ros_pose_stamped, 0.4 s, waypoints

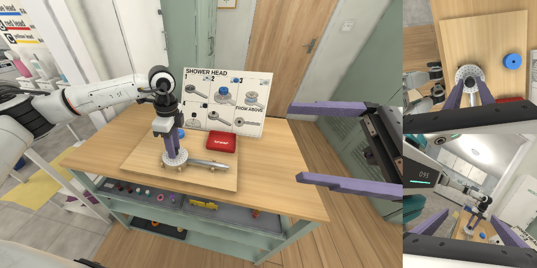R 380 -88 296, -7 100 -7, 94 9 34, 128. L 469 227 77, 0 0 -100, 99 11 0, 39. Camera 151 25 461, 73 22 -64, 29 -96 0
right_pose: {position: {x: 0.3798, y: -0.0878, z: 0.2956}, orientation: {x: -0.401, y: -0.612, z: -0.544, w: 0.411}}
right_gripper: {position: 0.1280}
left_pose: {position: {x: 0.4692, y: 0.2272, z: 0.0772}, orientation: {x: 0.666, y: 0.746, z: 0.001, w: 0.001}}
left_gripper: {position: 0.0388}

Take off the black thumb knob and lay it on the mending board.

left_pose: {position: {x: 0.4693, y: 0.2273, z: 0.0769}, orientation: {x: 0.917, y: 0.399, z: 0.000, w: 0.001}}
